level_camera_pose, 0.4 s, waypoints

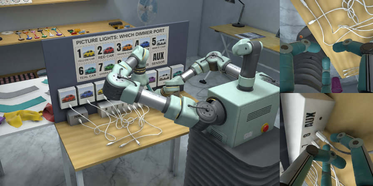R 77 889 1530, -46 76 45, 23 59 -77, 27, tips 0 29 102, 15 9 147, -15 9 147. L -1 697 1248, 0 100 0, -52 0 86, 28, tips 0 23 133, 19 -11 133, -18 -11 132. Base. Camera 924, 0 47 88, 100 0 0
R519722633454576545523559423027t500500500i500500500m500500500 L500674562500600500448500586028t500500500i500500500m500500500 B500500500

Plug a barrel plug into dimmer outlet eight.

R519722633454576545523559423003t500500499i491495500m508495500 L500674562500600500448500586029
